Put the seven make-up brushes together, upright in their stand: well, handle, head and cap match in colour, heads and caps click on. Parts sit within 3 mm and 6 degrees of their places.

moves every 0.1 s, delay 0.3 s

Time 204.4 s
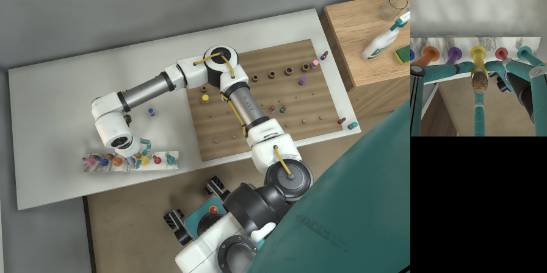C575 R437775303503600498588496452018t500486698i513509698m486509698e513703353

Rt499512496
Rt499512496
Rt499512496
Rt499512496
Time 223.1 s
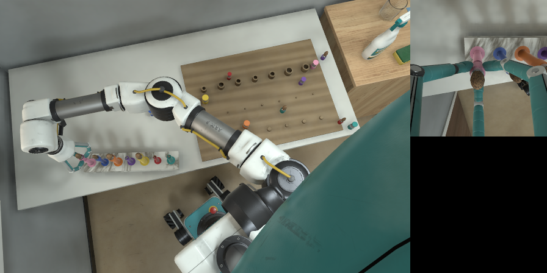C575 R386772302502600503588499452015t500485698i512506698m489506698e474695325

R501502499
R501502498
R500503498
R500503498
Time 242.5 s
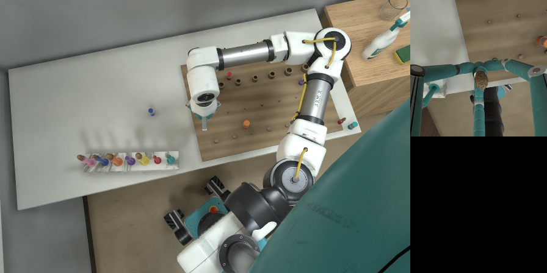C575 R491761332501600503588500452013t500488697i513507699m490507698e575687359

R453487455e435492501
R466492445
R479499441
R491514451t501521493i464482481m531485484
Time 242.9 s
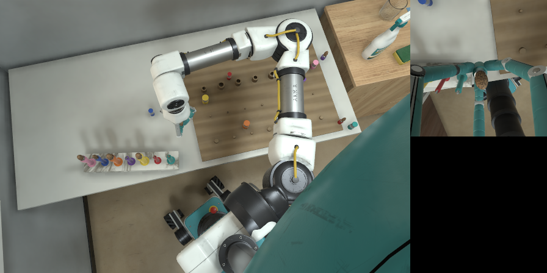C575 R471756323501600502588500452013t500488697i513507699m490507698e550685362

R497526468
R500530485
R501527494t501519493i465482482m531486485
R501516497t501518494i467482483m529486486
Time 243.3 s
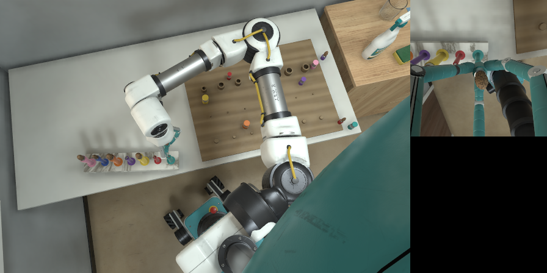C575 R463758306501600503588501452013t500488697i513508699m490507698e534686361

R500508498t501517494i468483484m528487487
Rt501516494m527488487
Rt501516495i469484485m526488488
Rt501516495m526489488
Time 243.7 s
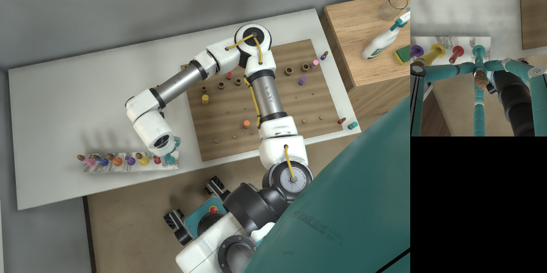C575 R464766304501600502588501452014t500488698i513508699m490507698e533690361

hold
Rt501515495i470485485m525489489
R500499498t501515495i471485485
Rt501514495i472486486m524490490
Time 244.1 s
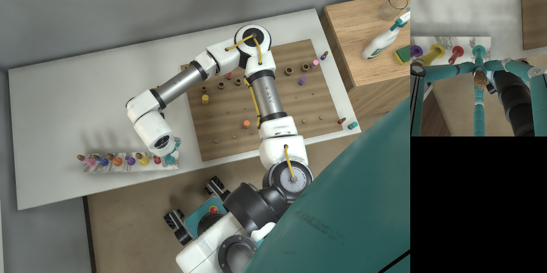C575 R463767304500600502588501452014t500487698i513508699m490507698e533690361

R501499498t501514495
hold
Rt501515495i471485486m524489489
hold
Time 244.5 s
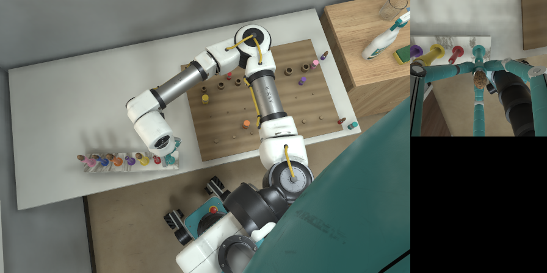C575 R463767303500600502588501452014t500487698i513508699m490507698e533690361

hold
R499501498500500499500t501515495
R498504498500500498500t501514495
R497507497500500497500t501514495m524490490
R497509497500500497500t501514495
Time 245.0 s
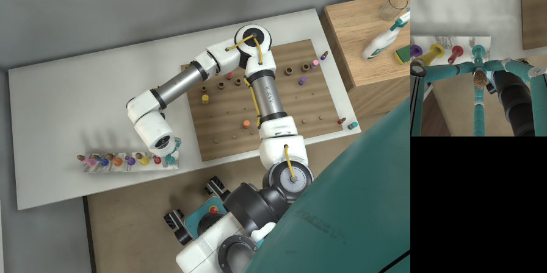C575 R464767303500600502588501452014t500487698i513508699m490507698e533690361

R499510497t501515495
R500511498t501515495
R500509498t501515495
R500507498t501514496
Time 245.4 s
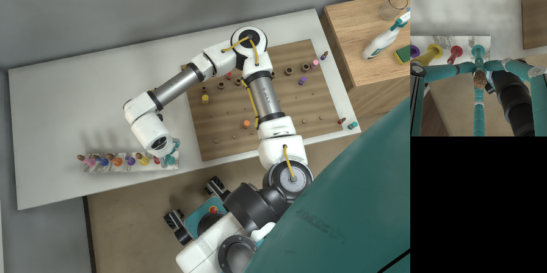C575 R463770303504600502588498452014t500487698i513508699m490507698e531692360

Rt501514496
Rt501514495
Rt501514495i472486486m523491490
Rt501513495i473487487m522492491
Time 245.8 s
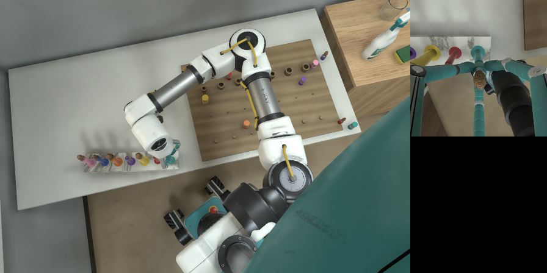C575 R463773303504600502588498452014t500487699i513507699m490507698e530694360

Rt501512496i474487488
Rt501513496
Rt501514496i473486487m523491491
R500500498t501514496
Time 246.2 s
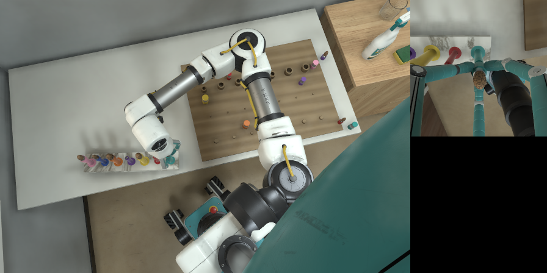C575 R463773303504600502588498452014t500487698i513508699m490507698e530694360

Rt501513495m522491491
R500501498t501512496i474487488m521492492
R500501499t501512496i475487489m520493492
R500502498t501511496
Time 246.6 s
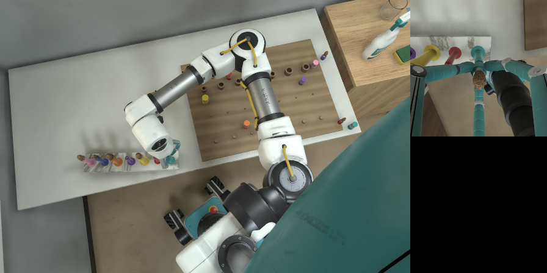C575 R463773303504600502588498452014t500487699i513508698m490507698e530694360

R500502499t501511496
R500503499t501511496i476487489
R500503499t501512496i475487488m521492492
R500504499t501513496i473486487m522492491
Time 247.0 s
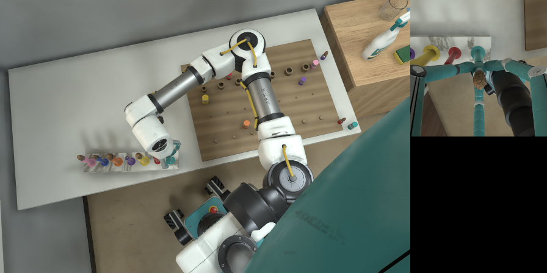C575 R463774303504600502588498452014t500487698i513508699m490507698e530694360

R500504499t501514495i472485486m523491490
R500505499t501514495i473486487
R501505499t501514495
R501506499t501515495i472485486m524490490
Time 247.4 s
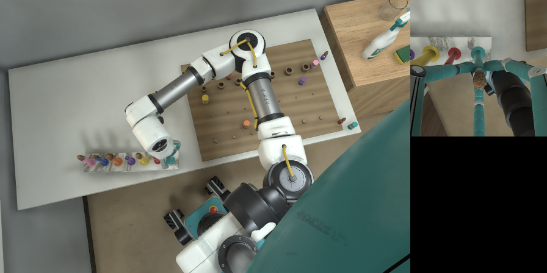C575 R463775303504600502588498452014t500487698i513507698m490507698e531695360

R501506499t501516495i469484485m525489489
R500507498t501517494i468483484m526489488
R500507499t501517494m527489488
R500507499t501517494
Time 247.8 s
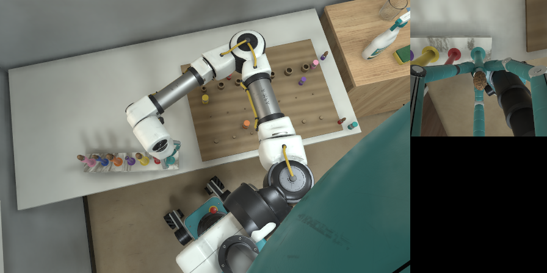C575 R463776303503600502588498452014t500487698i513508698m490507698e531695360

R500506499t501517494
Rt501517494
Rt501518494m527488488
Rt501518494i467483484m528488488
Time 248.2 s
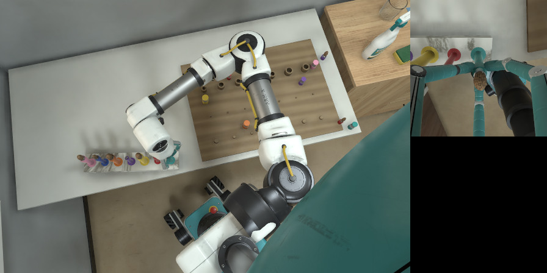C575 R463777303503600502588498452013t500488698i513508698m490507698e531696360

Rt501518494
Rt501518494
Rt501517494
Rt501517494m527488488
Rt501517494i468483484m527489488
Rt501517494
R500503499t502517494
R501501499t502518494i467482484
R501499499t502518494m528488488
R501497499t502518493
R500495499t502518494e502494501
R500493499t502517494m527489488
